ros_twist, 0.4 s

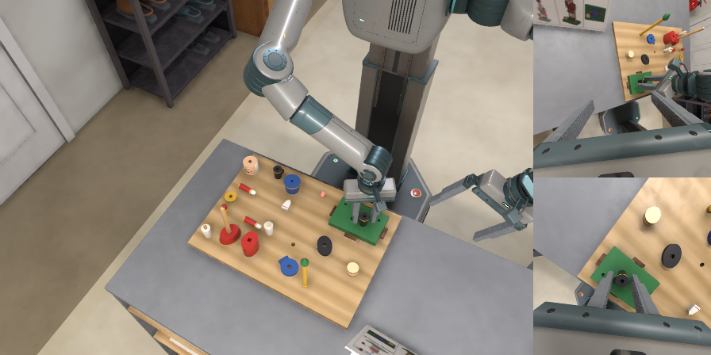R 516 149 914, 0 0 -100, 51 -86 0, 40. L 520 369 1099, 7 -47 -88, -1 -88 47, 128. Base. Camera 1194 330 2101, -46 -34 -82, -51 86 -7

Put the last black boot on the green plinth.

right_twist: {linear: {x: -0.001, y: 0.000, z: 0.012}, angular: {x: 0.00, y: 0.00, z: 0.00}}
right_gripper: {position: 0.047}
left_twist: {linear: {x: 0.000, y: 0.000, z: 0.000}, angular: {x: 0.00, y: 0.00, z: 0.00}}
left_gripper: {position: 0.128}
cmd_vel: {linear: {x: 0.000, y: 0.000}, angular: {z: 0.000}}
